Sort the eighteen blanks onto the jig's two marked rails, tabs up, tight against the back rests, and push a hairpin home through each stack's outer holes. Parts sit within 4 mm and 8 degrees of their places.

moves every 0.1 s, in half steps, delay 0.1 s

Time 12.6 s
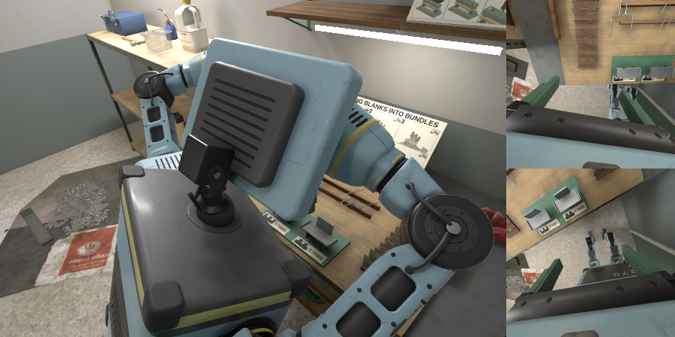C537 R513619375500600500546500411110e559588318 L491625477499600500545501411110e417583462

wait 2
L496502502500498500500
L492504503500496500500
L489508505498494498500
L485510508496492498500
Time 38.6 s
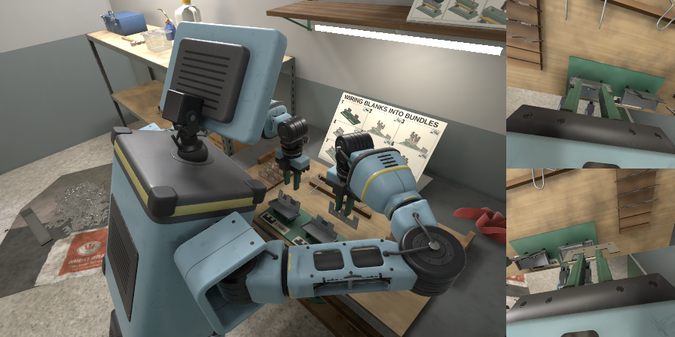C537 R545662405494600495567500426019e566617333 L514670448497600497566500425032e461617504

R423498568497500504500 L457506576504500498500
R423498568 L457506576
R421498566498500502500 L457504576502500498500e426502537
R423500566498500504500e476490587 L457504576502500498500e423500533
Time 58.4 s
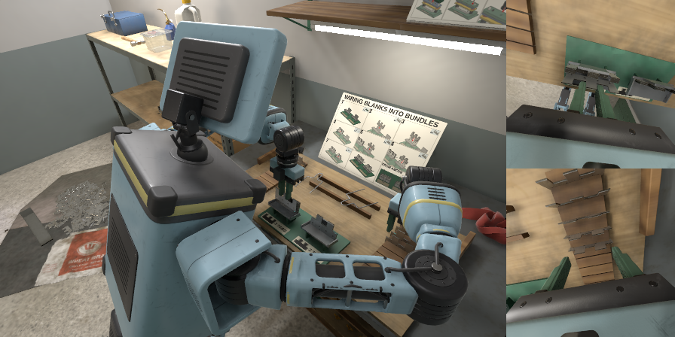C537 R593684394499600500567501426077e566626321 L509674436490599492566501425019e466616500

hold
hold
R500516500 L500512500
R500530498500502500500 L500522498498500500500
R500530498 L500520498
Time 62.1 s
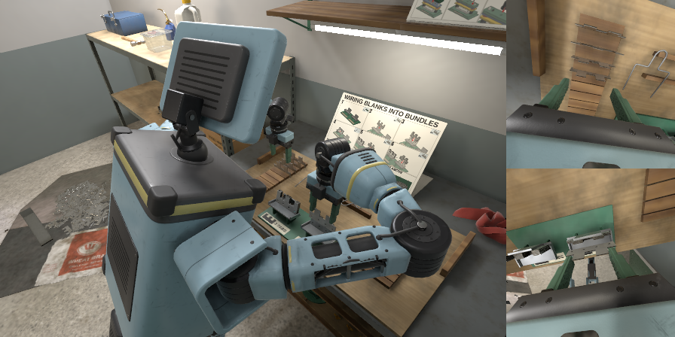C537 R536673407490599491567500426064e566620338 L510681500500600499566500424077e435621517

R502516502 L500516500
hold
R500502500
hold
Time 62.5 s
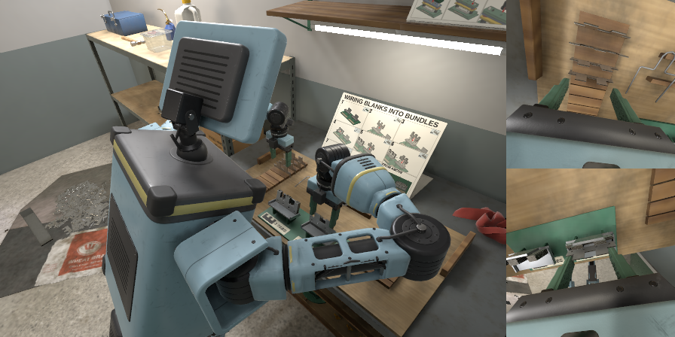C537 R536675407490599491567500426064e566621338 L510683500500600499566500425077e435623517

hold
R500512500 L500516500
R498524500 L500530500
R498524500 L500530500
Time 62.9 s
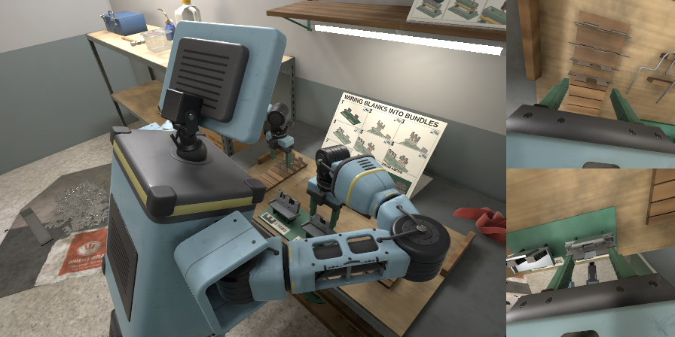C537 R536677407490599491567500426064e566622338 L510686500500600499566500425077e435624517

R500512500 L502518500
L500508500
R500502500
R500502500500500498500
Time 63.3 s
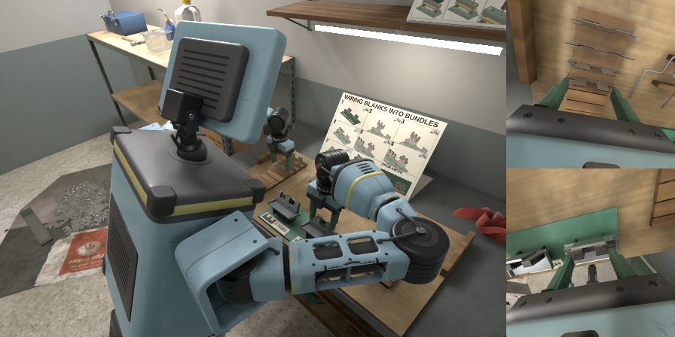C537 R536679407490599492567501426064e566623338 L510689500500600499566500425077e435625517

R500502500500500498514 L500502500500500500460
R500502500500500500507 L500502500500500500460
L500500500500500500460
L500500500500500500490
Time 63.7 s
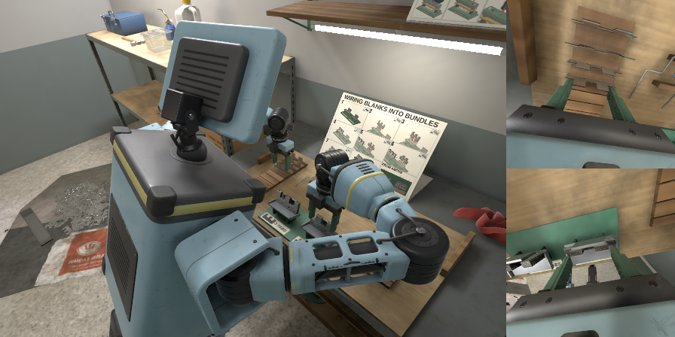C537 R536679407490599492567501426071e566623338 L510689500500600499566500425064e435625517

R500496500 L500496500500500500490
R500480500 L500482500500500500490
R502462500 L502462498
R512452497 L505436487
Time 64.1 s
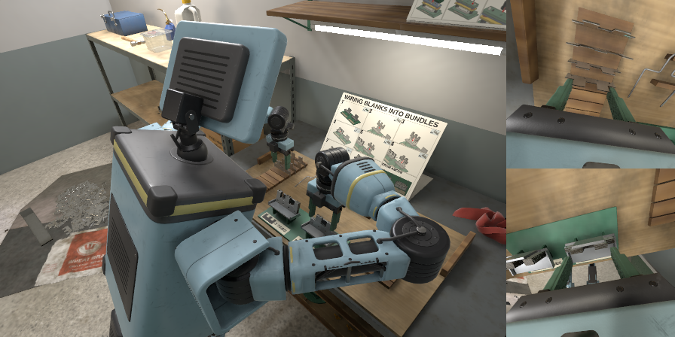C537 R536675407490599492567500426071e566622338 L510685499500600499566500425064e435624517

R528454495502500498500 L507420473e515458494
R545472493 L514424448500500502500
R557492491502500498506 L519440425498500504500
R563502490503500496500 L526462410497500504500
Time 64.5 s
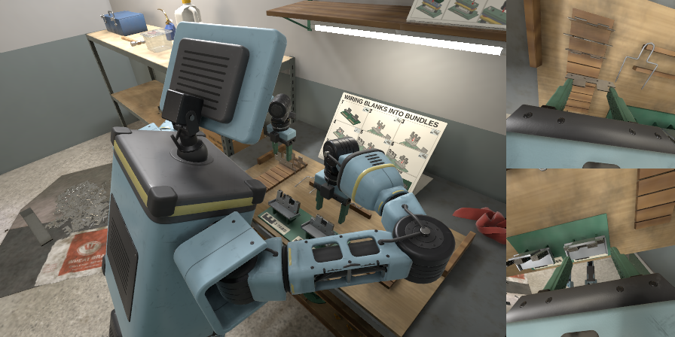C537 R545669406491599493567500426076e566619334 L512670489499600499566500425064e440616515

R565506490 L527480404
R564504492502500498500 L526488400497500504500
R563504490504500498500e500498480 L526490400e562488464
R563506490503500496500 L526492398496500502500e562484460
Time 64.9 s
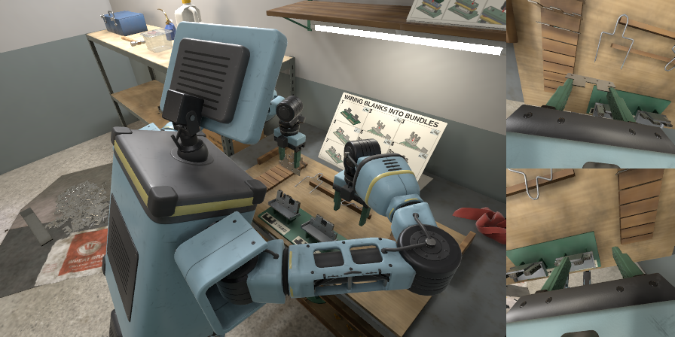C537 R558670404493600495567501426077e566620330 L518666469496600497566501425064e453614508

R563506490503500496500 L526490398496500502500
R563506490502500496500 L526488400497500504500
R563506490502500496500 L528490400497500504500
R563504490503500496500 L528490398496500502500
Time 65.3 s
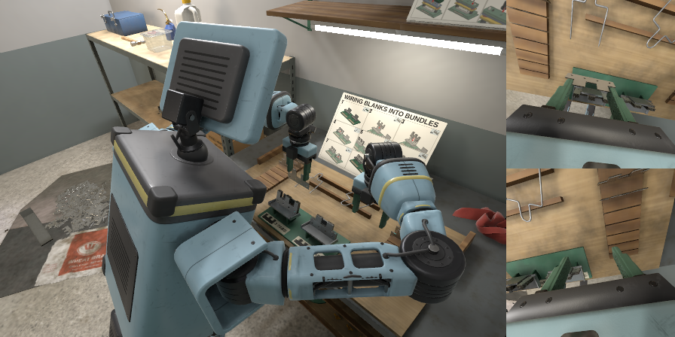C537 R572671402496600497567500426077e566621327 L524664447493600495566501425064e467612497

R563504490 L526490398496500502500e555488439
R563504490504500498500 L524490400496500502500
R562506493 L527488402496500502500
R562506493502500496500 L526490400496500502500
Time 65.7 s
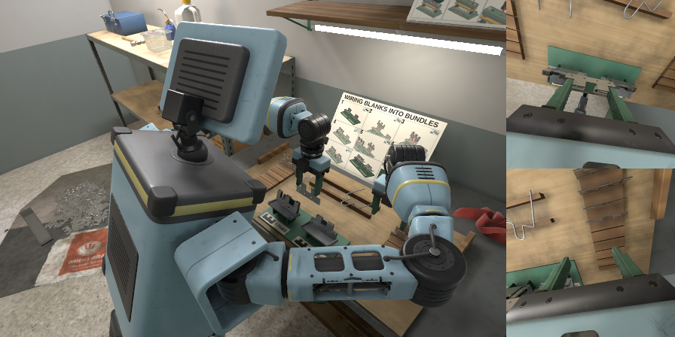C537 R586672400497600499567501426077e566622326 L529662425491599493566501425064e479611483

R560510493502500496500 L527496402
R553524492 L525520420
R543538493 L521546441e528520448
R528546497 L515558470e517524472
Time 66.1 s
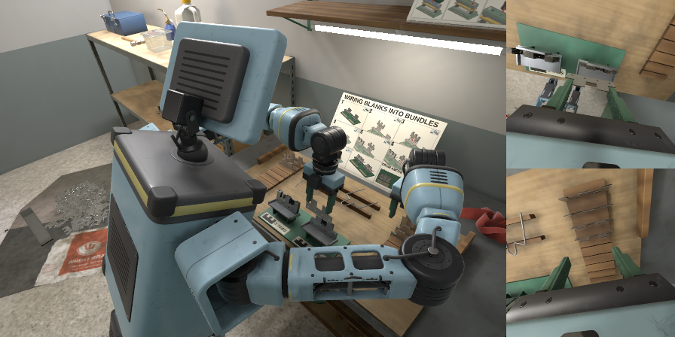C537 R597677399499600500567501426077e567624328 L535666408490599492566501425064e488613469

R512544499 L509550493
R502532500 L502532504
R500514500 L500514502
R500504500
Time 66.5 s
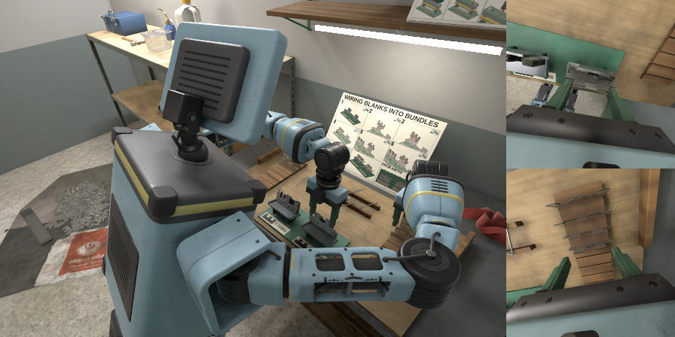C537 R599684399499600500567500426077e567627328 L536674407490599492566500425064e489617468

L500502500
hold
hold
R500516500 L500512500
R500530500 L498522500500498502500
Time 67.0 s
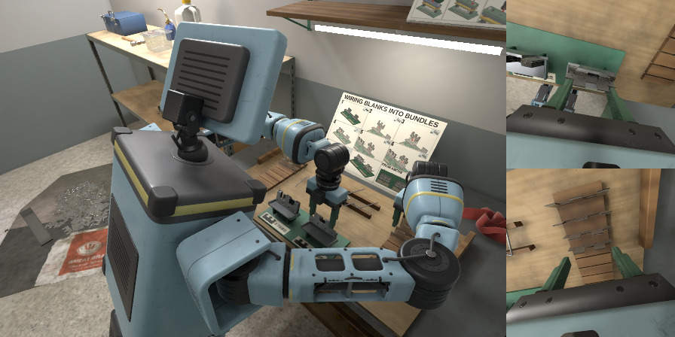C537 R599684399499600500567500426077e567627328 L536674407490599492566500425064e489617468

R500532500 L500522500
R500520500 L500512500
R500508500
hold
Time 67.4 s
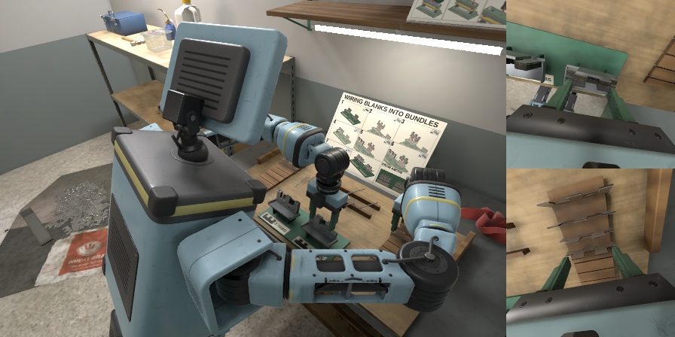C537 R599690399499600500567500426077e567629329 L536678407490599492566501425064e489619468

L500500500
R500500500500500500460 L500500500500500500514
R500500500500500500460 L500500500500500500507
R500500500500500500460
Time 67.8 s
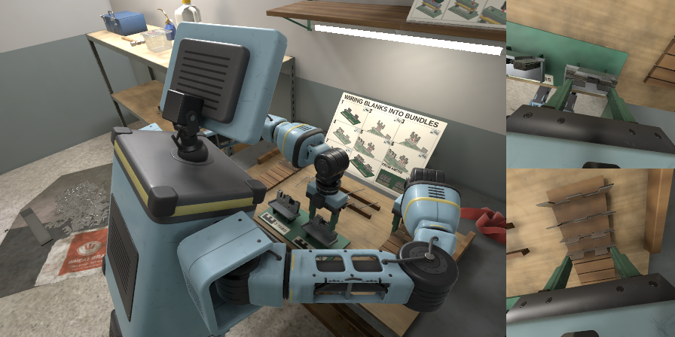C537 R599690399499600500567500426064e567629329 L536678407490599492566501425078e489619468

R500500500500500500490
R500500500500500500490
R500500500500500500490
R500490500 L500490500
R500474500 L500472500
R494452501 L496456517
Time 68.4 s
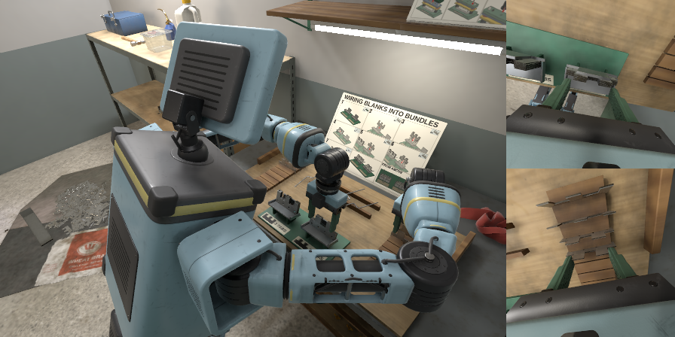C537 R599689399499600500567500426064e567628328 L536676407490599492566501425071e489618468

R488434501e500466496 L490450548
R474428503e499462494 L483462579502502498506
R456434505498500502500 L479484597
R440450507497500504500 L478502605502500498500e451496578
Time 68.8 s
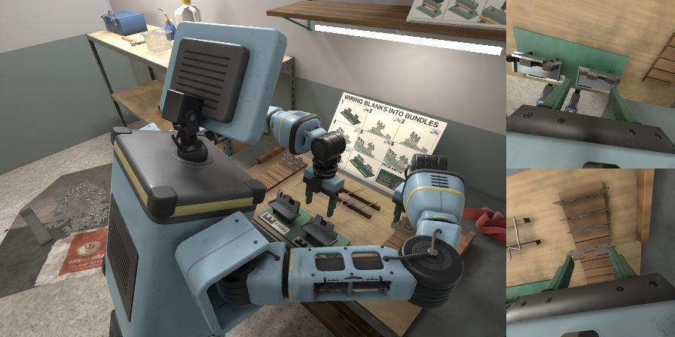C537 R595675399499600500567500426064e566622327 L533668419491599493566500425077e482614479

R432462508497500504500 L479506607503500496500e445496577
R425476509497500504500 L479506607503500496500e446498569
R421482510497500504500 L479506609504500498500
R419488510497500506500 L479506609504500498500
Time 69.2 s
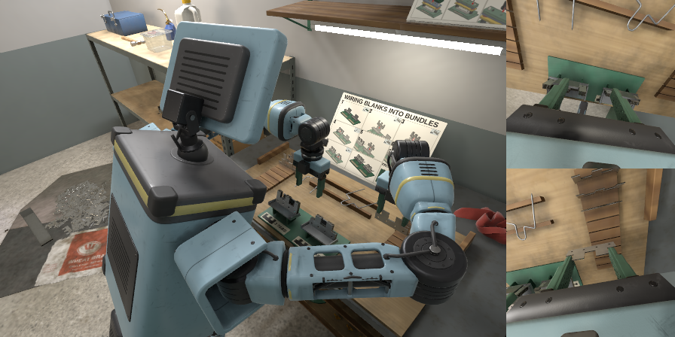C537 R580668401497600497567500426064e566619326 L528669442494600494566500425077e470614495

R421488510497500504500 L477506608504500498500
R421488510497500504500 L477508608503500496500
R421488510497500504500 L479506607503500496500e441500543
R419488510497500504500e500488516 L479506607503500496500
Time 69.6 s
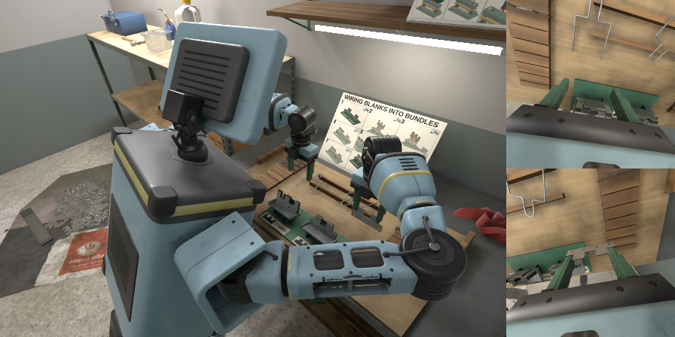C537 R562665402494600495567500426064e566618329 L524670465497600496566499425077e457615506

R421488510497500504500e499484524 L479504607504500498500
R421488510497500504500 L477506608504500498500
R419492510497500504500 L477506608504500498500
R429506511 L478516601
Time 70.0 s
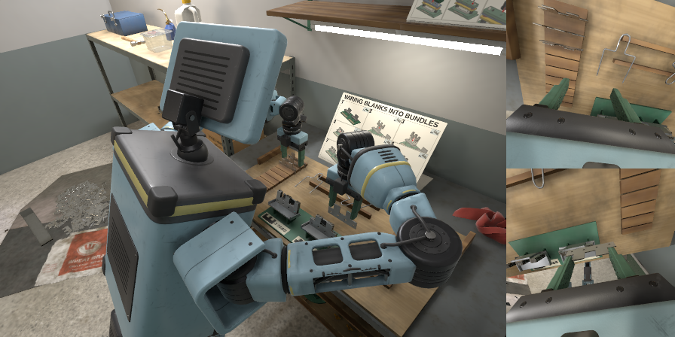C537 R545663404491599492567500426064e566616334 L519672488499600499566500425077e445617513

R445534511 L480532589
R467552508 L487546562
R489554505 L496550531e489518505
R500542504 L499540508e496512502
